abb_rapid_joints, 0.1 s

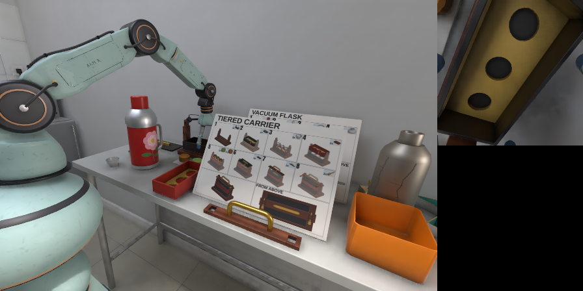R joints 26 50 71 5 48 -14, 589 -277 935, 12 -3 -99, 96 -24 12, 142, tips 0 -86 145, 74 43 145, -75 43 145. Torso joints 315. Base. Camera -342 -585 1238, 91 25 -32, 27 -96 3
MoveAbsJ [25.5,49.6,71.4,4.6,48.0,-14.2], vmax, fine, tool0;
g_MoveTo 142.1;
Set_thumb [0.0,-85.9,144.6];
Set_index [74.3,43.2,144.5];
Set_middle [-74.9,43.1,144.6];
Set_torso [314.7];
Set_base [0.0,0.0,0.0];

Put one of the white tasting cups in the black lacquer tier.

MoveAbsJ [25.1,45.3,70.9,3.8,53.0,-14.6], vmax, fine, tool0;
Set_thumb [0.0,-81.8,145.7];
Set_index [69.7,40.7,145.6];
Set_middle [-69.8,40.0,145.6];
Set_base [0.1,0.0,0.0];
